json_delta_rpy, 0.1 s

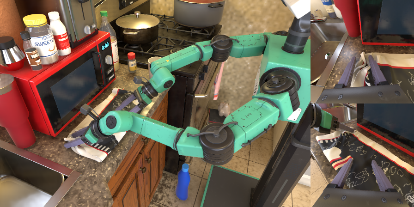R 602 264 17, 61 55 -57, 67 -75 0, 60. L 690 454 19, 81 15 -56, 18 -98 0, 40. Camera 202 842 622, 31 -72 -62, -92 -39 0

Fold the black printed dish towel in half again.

{"left": {"position": {"x": -0.4, "y": 2.7, "z": 0.5}, "grip": 0.67}}
